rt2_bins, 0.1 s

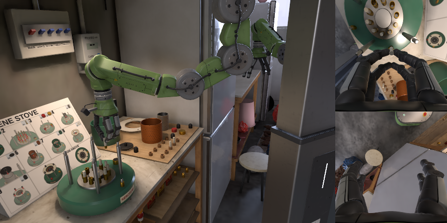R 466 -295 270, 0 0 -100, 0 100 0, 126, tips 18 -74 147, 18 74 147, -18 74 147, -18 -74 147. L 247 604 169, 0 -1 -100, 90 43 0, 5, tips 18 11 146, 18 -10 146, -18 -4 147, -18 7 146. Base. Camera -591 726 542, 87 -37 -33, -41 -91 -4

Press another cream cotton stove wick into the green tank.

0 128 128 128 128 128 128 0 128 128 128 128 128 128 128 128 128 128 128 128 121 143 128 128 128 140 255 128 128 128 128 128 128 128 128 128 128 128 128 128 128 128
